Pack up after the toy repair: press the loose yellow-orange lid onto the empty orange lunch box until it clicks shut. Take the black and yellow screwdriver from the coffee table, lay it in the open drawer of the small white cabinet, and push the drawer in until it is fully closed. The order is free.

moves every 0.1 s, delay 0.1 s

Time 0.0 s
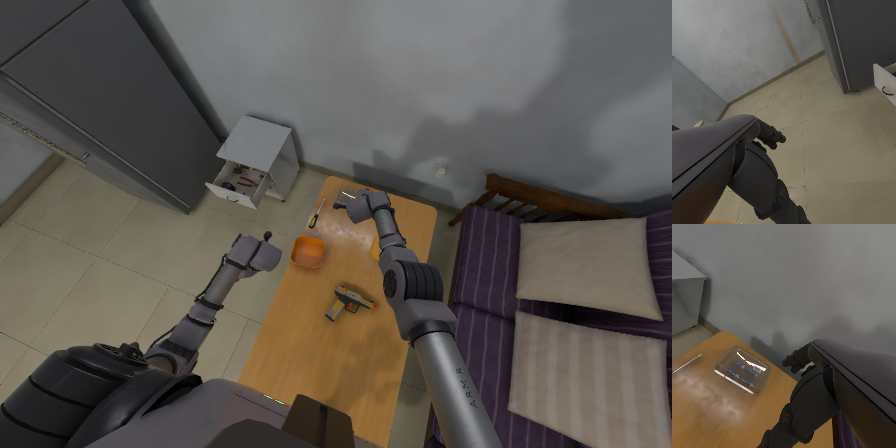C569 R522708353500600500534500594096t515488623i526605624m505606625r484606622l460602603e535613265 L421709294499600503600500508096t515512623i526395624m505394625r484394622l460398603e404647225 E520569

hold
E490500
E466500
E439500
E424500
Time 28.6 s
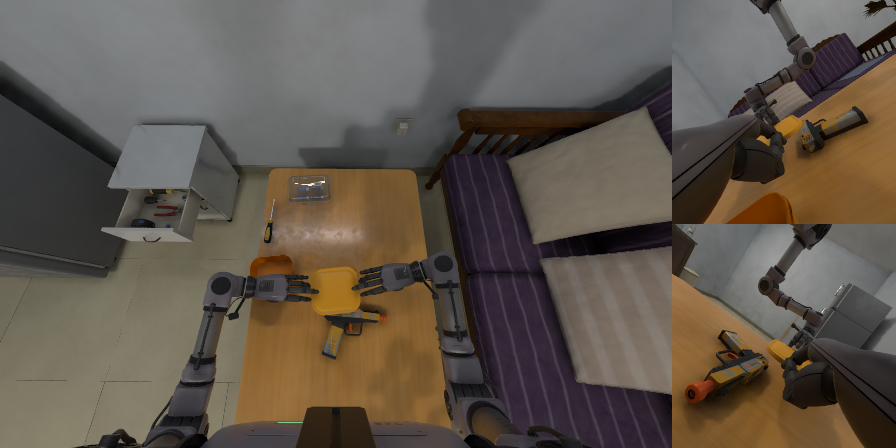C569 R532693270455588486413453487023t528579595i525601626m505635617r484601622l460602603e572650205 L464693264547588494412547498021t528419593i526399625m505366617r484400622l460398603e418647192 E500569

Ri507503499r492512496 Li506501500r492484495 B498508501
Ri507503499r492512496 Li506501501r492484495 B498509500
Ri507503499r492512496 Li506501501r492484495 B498509500
Ri507502499r492512497 Li500495499r499494499 B498510500
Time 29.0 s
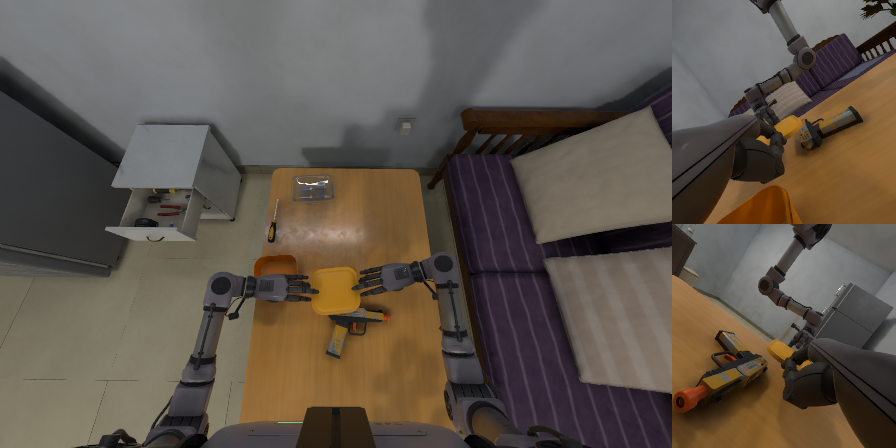C569 R532693270455588486413453486023t528580595i525601626m505635617r484601622l460602603e572650205 L464693264547588494412547498021t528419593i525399626m505366617r484400622l460398603e418647192 E500569

Ri507502499r492512497 B498510500
Ri507502499r491512497 B498511500
Ri507502499r491512497 B498510501
Ri507502499r491512496 B498511501
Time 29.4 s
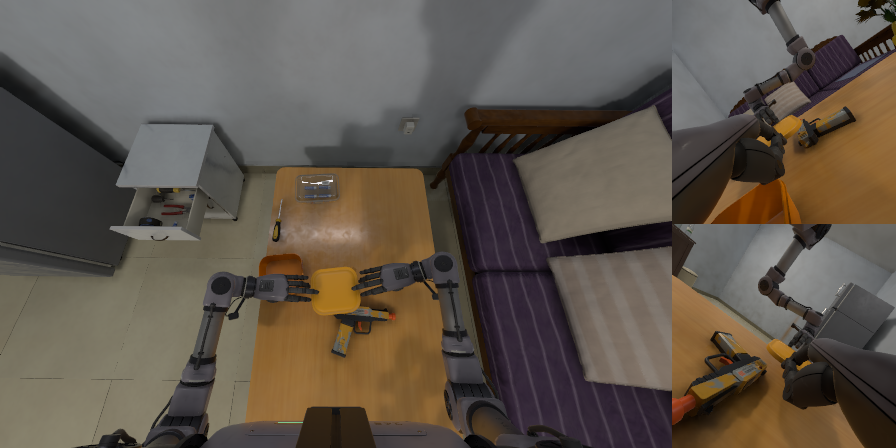C569 R532693270455588486413453487024t528579595i525601626m505635617r484601622l460602603e572651205 L464693264547588494412547499022t528420594i525399626m505366617r485401622l460398603e418647192 E500569

Ri507502499r491512496 B498510500
Ri507502499r491512496 B498510500
Ri507502499r491512497 B499509500
Ri508502499r491512497 B499508500
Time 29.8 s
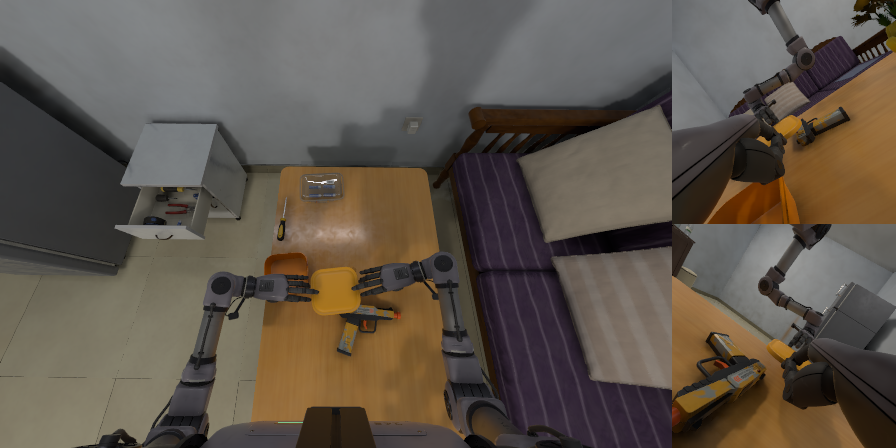C569 R532693270455588486413453487024t528579595i525601626m505635617r484601622l460602603e572651205 L464693264547588494412547499022t528420594i525399626m505366617r485401622l460398603e418647192 E500569

Ri508502499r491512497 B499507500
Ri508502499r491512496 B498506500
Ri508502499r491512496 B499504501
Ri508502499r491512496 B499503500
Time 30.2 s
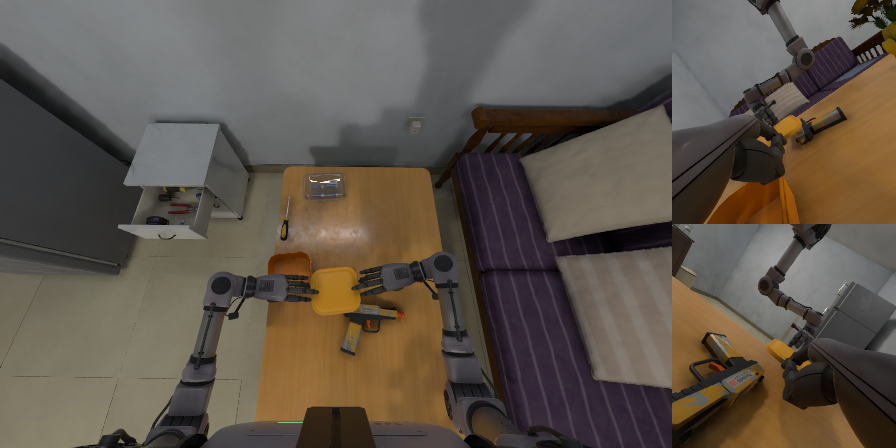C569 R532693270455588486413453487024t528579595i525601626m505635617r484601622l460602603e572651205 L464693264547588494412547499022t528420594i525399626m505366617r485401623l460398603e418647192 E500569

Ri508502499r491512496
Ri508502499r491512496
Ri508502499r490512496 B500501501
Ri508502499r490512497 B500503501
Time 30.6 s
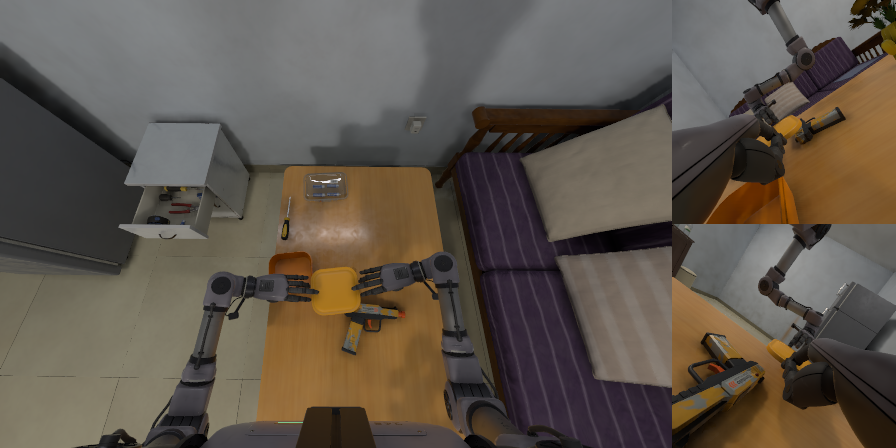C569 R532693270455588486413453486024t528579595i525601626m505635617r484602622l460602603e572651205 L464693264547588494412547499022t528420594i525399626m505366617r485401623l460398603e418647192 E500569

Ri508502499r490512497 B499505500
Ri508502499r490512497 B499506500
Ri508502499r490512496 B499508500
Ri508502499r490512496 B498509500
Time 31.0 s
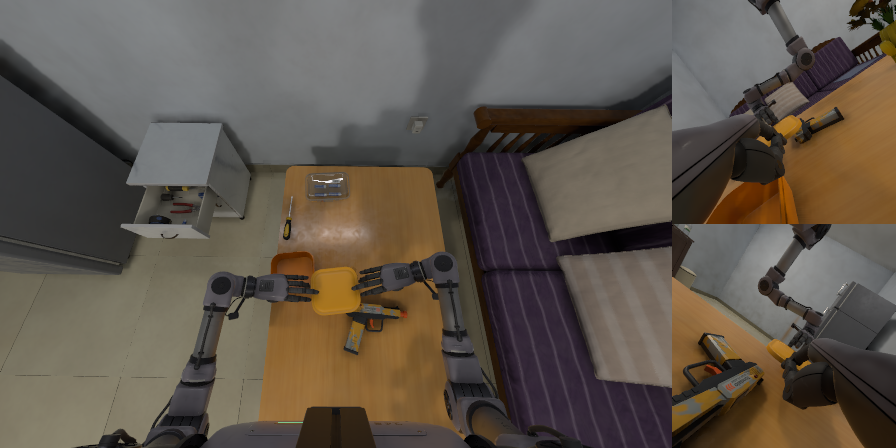C569 R532693270455588486413453487024t528579595i525601626m505635617r484602622l460602603e572651205 L464693264547588494412547499022t528420594i525399626m505366617r485401623l460398603e418647192 E500569

Ri508502499r490512496 B498509500
Ri508502499r490512497 B498510501
Ri508502499r490512497 B498510501
Ri508502499r490512497 B498511500
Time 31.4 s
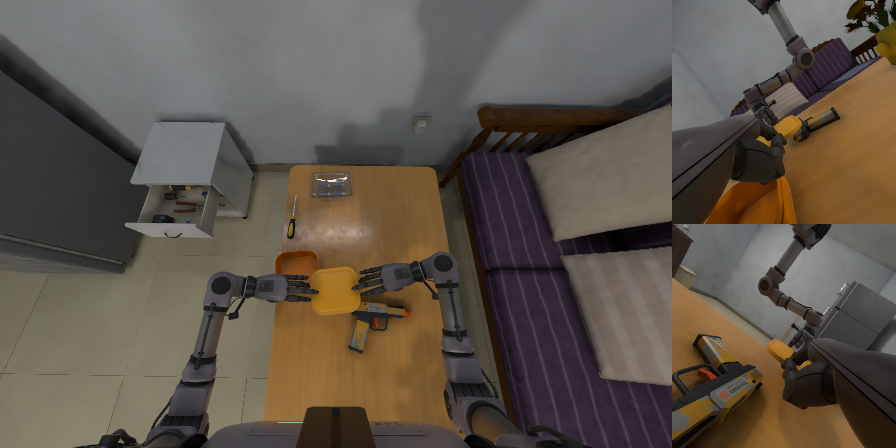C569 R532693270455588486413453487024t528579595i525601626m505635617r484602622l460602603e572651205 L464693264547588494412547499022t528420594i525399626m505366617r485401623l460398603e418647192 E500569

Ri509502499r490512496 B498511500
Ri509502499r490512496 Lr499492499 B498510500
Ri509502499r490512496 B498509500
Ri509502499r490512496 B498508500
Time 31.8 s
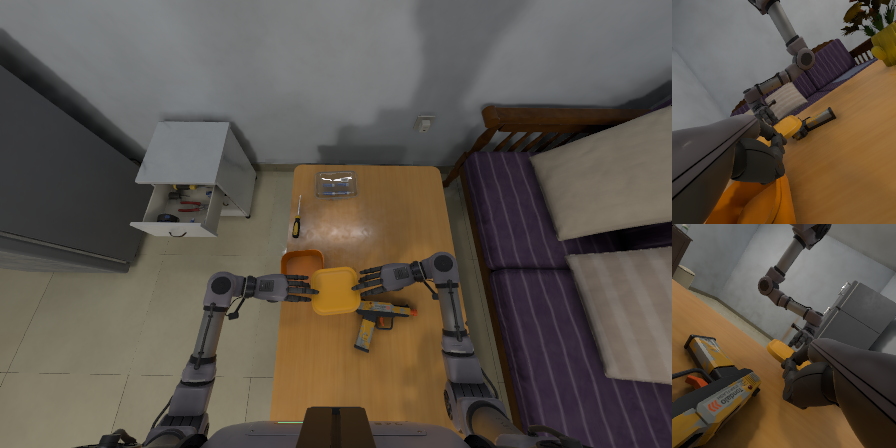C569 R532693270455588486413453487024t528579595i525601626m505635617r484602622l460602603e573651205 L464693264547588494412547499022t528420594i525399626m505366617r485401623l460398603e418647192 E500569

Ri509502499r489512496 B499508501
Ri509502499r489512496 B499507501
Ri509502499r489512497 B499506500
Ri509502499r489512497 B499504500
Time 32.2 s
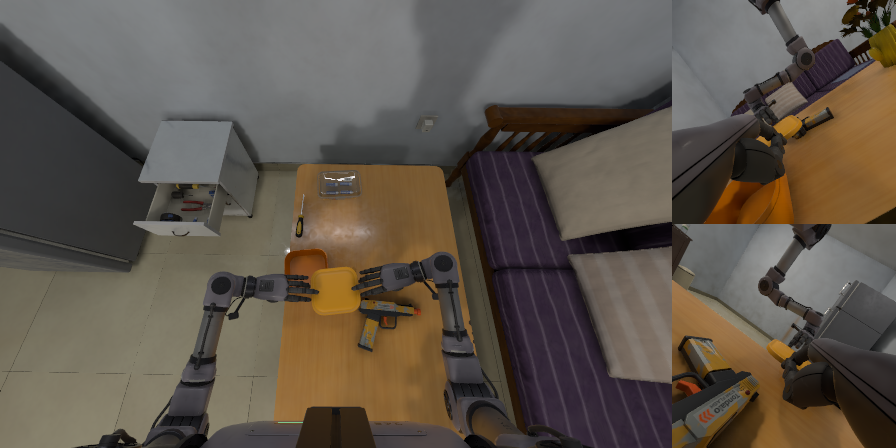C569 R532693270455588486413453486024t528579595i525601626m505635617r484602622l460602603e572651205 L464693264547588494412547499022t528420594i525399626m505366617r485401623l460398603e418647192 E500569

Ri509502499r489512497
Ri509502499r489512496
Ri509502499r489512496
Ri509502499r489512496 Li501495499 B500501500
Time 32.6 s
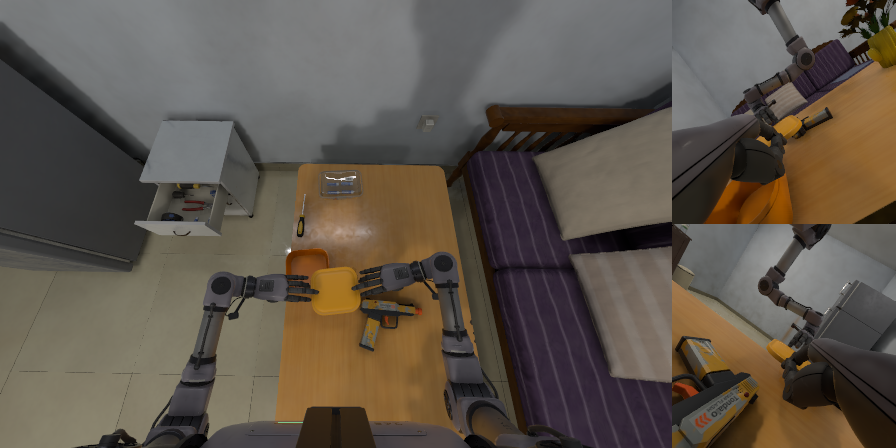C569 R532693270455588486413453487024t528579595i525601626m505635617r484602622l460602603e572651205 L464693264547588494412547499022t528420594i525399626m505366617r485401623l460398603e418647192 E500569

Ri509502499r489512497
Ri509502499r489511497 B499502500
Ri509502499r489511497 B499502500
Ri509502499r489511497 Li501496499r499490498 B499503500
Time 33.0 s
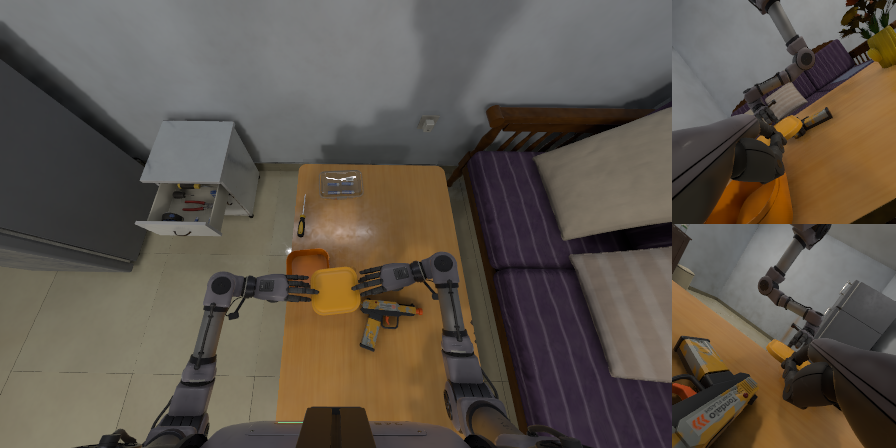C569 R532693270455588486413453487024t528579595i525601626m505635617r484602622l460602603e572651205 L464693264547588494412547499021t528419593i525400626m505366617r485402623l460398603e418647192 E500569

Ri509502499r489511497 B500503500
Ri509502499r489511497 Li501496499 B500504500
Ri510502499r489511497 Li501496499 B500504500
Ri510502499r489511497 Li501496499 B499504500
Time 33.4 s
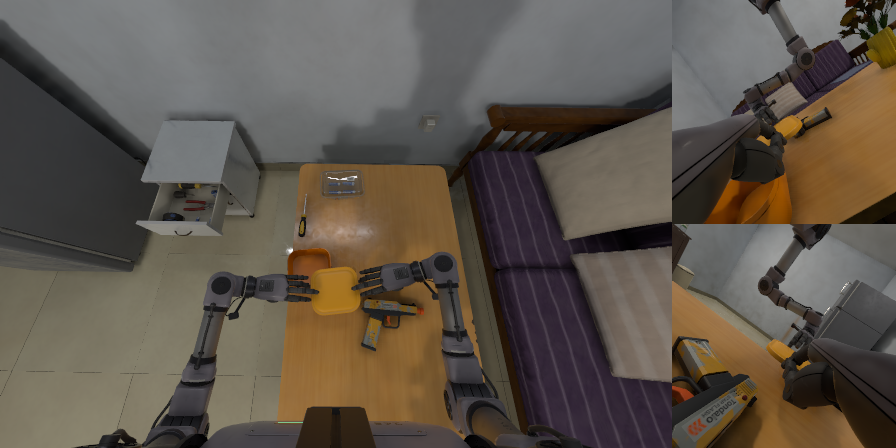C569 R532693270455588486413453487024t528579595i525601626m505635617r484602622l460602603e572651205 L464693264547588494412547499021t528419593i525400626m505366617r485402623l460398603e418647192 E500569

Ri510502499r489511497 Li501496499 B499504500
Ri510502499r489511497 Li501496499 B499504500
Ri510502499r489511497 Li501496499 B499505500
Ri510502499r489511497 Li501496499 B499505500
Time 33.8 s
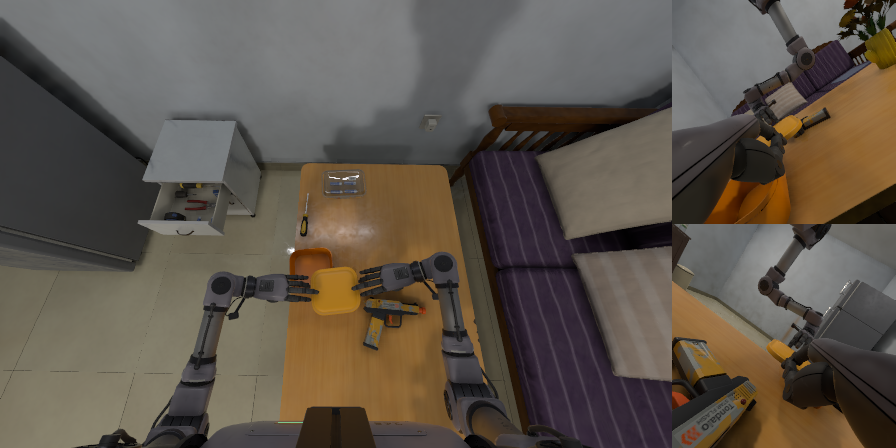C569 R532693270455588486413453487024t528579595i525601626m505635617r484602622l460602603e572650205 L464693264547588494412547499022t528420594i525400626m505366617r485402623l460398603e418647192 E500569

Ri510502499r489511497 Li501496499 B499505500
Ri510502499r489511497 B499505500
Ri510502499r489511497 Lr499490497 B499506500
Ri510502499r489511497 B499506500
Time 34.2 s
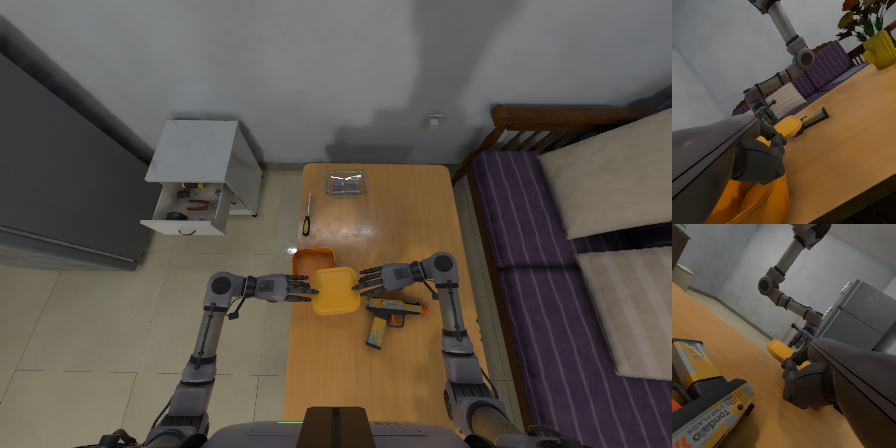C569 R532693270455588486413453487024t528579595i525601626m505635617r484602622l460602603e572651205 L464693264547588494412547499022t528420594i525400626m505366617r485402623l460398603e418647192 E500569

Ri510502499r489511497 Li501497499 B499506501
Ri510502499r489511497 Li501497499 B499505501
Ri510502499r489511497 Li501497499 B499505500
Ri510502499r488511497 Li501497499 B499505500
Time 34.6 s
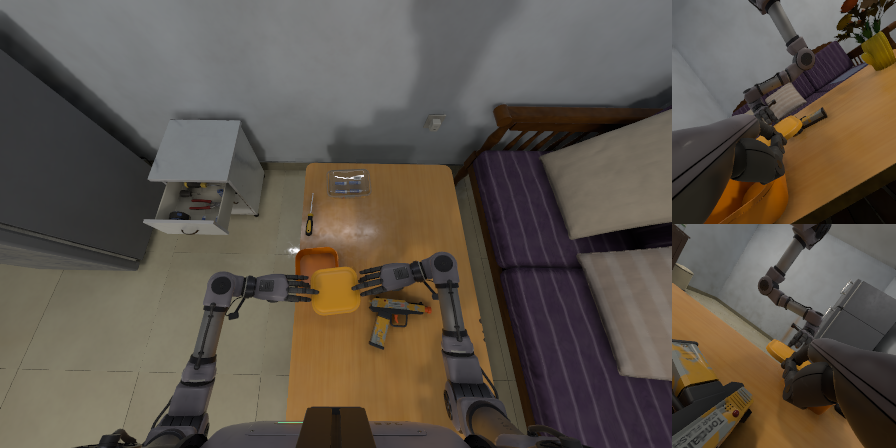C569 R532693270455588486413453487024t528579595i525601626m505635617r484602622l460602603e572651205 L464693264547588494412547499022t528419594i525400626m505366617r485402623l460398603e418647192 E500569

Ri510503499r488511497 Li501497499 B499506500
Ri510503499r488511497 B499506500
Ri510502499r488511497 B499505500
Ri510502499r488511497 Li501497499 B499504500
